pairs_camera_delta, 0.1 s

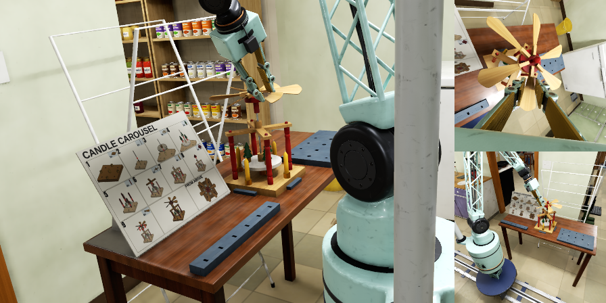R 107 -183 1354, 39 63 67, 74 -65 19, 29. Base. Camera 579, -11 -94 -31

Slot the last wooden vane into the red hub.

position x=+0 y=+0 z=-1 rotation rx=+0.0 ry=+0.0 rz=+0.0 grip=-27 | base forward=+0 left=+0 turn_left=+0.0
